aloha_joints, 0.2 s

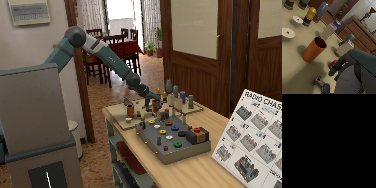R joints 90 37 104 3 0, 74 -601 858, 0 0 -100, 0 -100 0, 11, tips 17 28 106, 17 66 108, 6 43 74. Torso joints 582. Base. Camera -1160 -51 1422, 88 -34 -32, -39 -92 -8
[1.572, 0.640, 1.807, 0.053, 0.002, 0.12, 0.017, 0.028, 0.106, 0.017, 0.066, 0.108, 0.006, 0.043, 0.074, 0.582, 0.000, 0.000, 0.000]

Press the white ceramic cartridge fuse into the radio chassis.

[1.572, 0.641, 1.806, 0.052, 0.002, 0.12, 0.017, 0.028, 0.106, 0.017, 0.066, 0.108, 0.006, 0.044, 0.074, 0.582, 0.000, 0.000, 0.000]
